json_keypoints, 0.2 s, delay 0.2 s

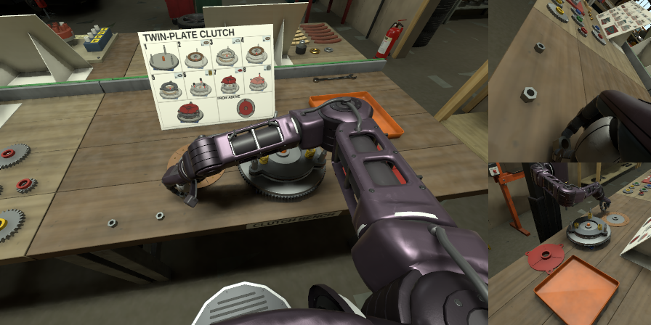R 416 84 874, 1 0 -100, 51 86 0, 5, tips 13 26 104, 14 51 105, 6 37 54, -8 34 49, -18 34 44. Base. Head -13 52. Camera 125 -19 1343, 60 -14 -79, -23 -97 0
{"arm": {"points": [415.7, 84.4, 994.2, 409.8, 73.2, 874.2, 422.8, 95.0, 874.2], "thumb": [12.6, 25.9, 104.1], "index": [13.9, 50.9, 105.4], "middle": [5.7, 37.0, 53.9], "ring": [-7.8, 33.7, 49.1], "little": [-17.7, 33.8, 44.0]}, "base": [0.0, 0.0, 0.000], "head": [-0.231, 0.907]}

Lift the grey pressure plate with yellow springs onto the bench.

{"arm": {"points": [428.5, 62.5, 1065.0, 422.5, 54.8, 945.0, 435.5, 70.0, 945.1], "thumb": [13.5, 35.1, 101.6], "index": [14.8, 42.8, 102.5], "middle": [5.7, 38.0, 52.3], "ring": [-8.8, 34.7, 47.6], "little": [-17.6, 34.0, 43.6]}, "base": [0.0, -0.1, 0.000]}
